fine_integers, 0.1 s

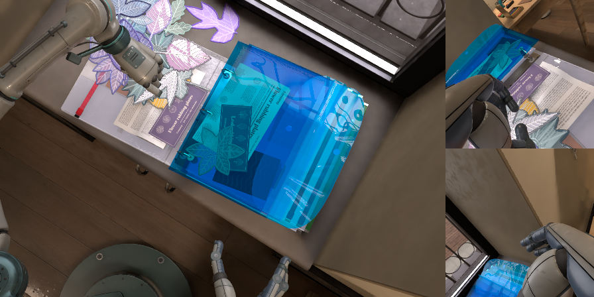R 503 40 1085, 57 73 -38, 77 -63 -7, 93, tips 15 -10 122, 21 103 119, 4 105 123, -13 105 119, -28 101 98. L 471 484 852, 1 -2 -100, -42 91 -2, 5, tips 17 -31 102, 19 -65 102, 6 -35 84, -9 -31 77, -18 -32 69. Camera 474 90 1821, 9 18 -98, 89 -46 0
50279,4028,108546,-20491,-9090,-13254,9310,1483,-972,12204,2127,10338,11906,394,10491,12290,-1255,10536,11947,-2837,10149,9843,47128,48444,85189,-6801,30611,-304,480,1731,-3051,10209,1850,-6535,10224,613,-3528,8420,-873,-3062,7661,-1823,-3184,6879

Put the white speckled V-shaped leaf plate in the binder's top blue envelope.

50304,4036,108529,-20504,-9080,-13258,9310,1481,-970,12204,2128,10337,11907,393,10490,12291,-1256,10535,11947,-2838,10148,9843,46375,47805,83090,-7860,30335,-493,802,1731,-2551,10409,1750,-7035,10524,613,-3628,8720,-873,-3162,7762,-1823,-3284,7079
